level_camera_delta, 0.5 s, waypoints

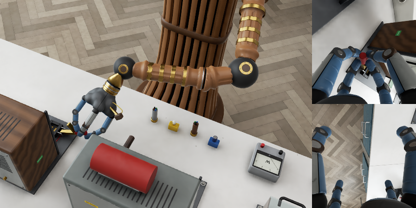R -503 887 1388, -6 99 -14, -92 -11 -37, 195, tips 0 -110 179, 109 0 179, 0 109 179, -109 0 179. L -214 1133 768, -54 67 -51, -4 -62 -78, 21, tips 0 20 179, 24 0 180, 4 -21 179, -18 1 177. Camera 2119, 4 78 62, 100 -5 0

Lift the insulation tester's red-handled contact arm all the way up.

R500500500500500500500 L500500500500500500533t500517500i516501498m496483499r480499501
